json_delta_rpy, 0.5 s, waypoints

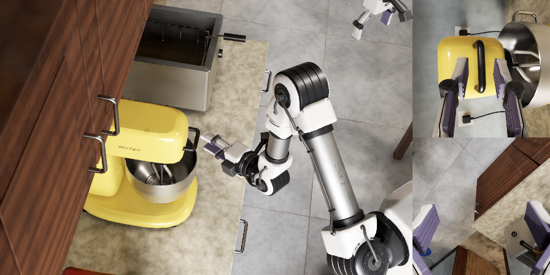R 564 -249 452, 0 0 -100, 0 100 0, 96. L 581 267 299, 95 17 -26, -24 -14 -96, 30. Camera -283 967 1708, 49 -39 -78, -58 -82 5

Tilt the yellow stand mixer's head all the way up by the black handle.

{"right": {"position": {"x": -0.1, "y": 0.2, "z": 0.0}}, "left": {"position": {"x": -6.1, "y": 16.0, "z": -5.3}, "rotation": {"roll": 0.2, "pitch": -4.4, "yaw": 4.3}}}
